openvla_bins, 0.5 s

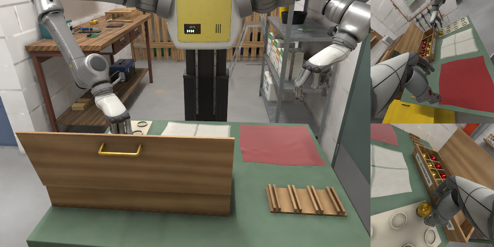R -197 46 916, 4 88 47, 59 36 -72, 39, tips 12 12 134, 16 89 135, 7 47 80, -11 44 72. L 379 -89 864, 3 88 46, 93 -19 30, 68, tips 12 -9 134, 26 -93 136, 7 -93 135, -11 -44 71. Base. Camera 539, -3 -88 -47

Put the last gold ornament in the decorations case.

129 151 139 127 126 129 98 128 128 128 128 128 128 128 128 128 128 128 128 128 128 128 128 128 128 168 128 128 128 128 128 128 128 128 128 128 128 128 128 128 128
